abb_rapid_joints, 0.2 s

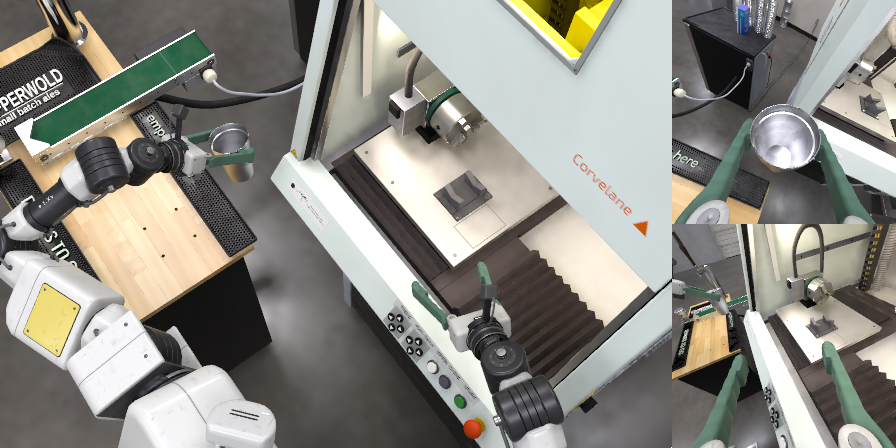R joints 119 24 -68 100 -55 2 -80, 600 83 430, 27 81 -51, 95 -32 -1, 114. L joints 128 112 -74 128 -67 -4 -56, 449 627 344, 79 6 -61, 22 -96 19, 87. Torso joints 496. Camera 153 -231 1776, 23 36 -90, 81 -58 -2
T_ROB_R: MoveAbsJ [119.2,24.4,-67.6,99.6,-54.6,2.2,-80.3], vmax, fine, tool0;
T_ROB_R: g_MoveTo 114.2;
T_ROB_L: MoveAbsJ [128.2,112.4,-74.1,127.8,-67.1,-4.3,-56.2], vmax, fine, tool0;
T_ROB_L: g_MoveTo 87.4;
Set_torso [495.6];

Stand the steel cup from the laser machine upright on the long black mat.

T_ROB_R: MoveAbsJ [119.4,24.3,-67.5,99.5,-54.7,2.3,-80.2], vmax, fine, tool0;
T_ROB_L: MoveAbsJ [128.1,116.8,-76.5,125.3,-65.0,-6.6,-62.0], vmax, fine, tool0;
T_ROB_L: g_MoveTo 77.6;
Set_torso [494.3];
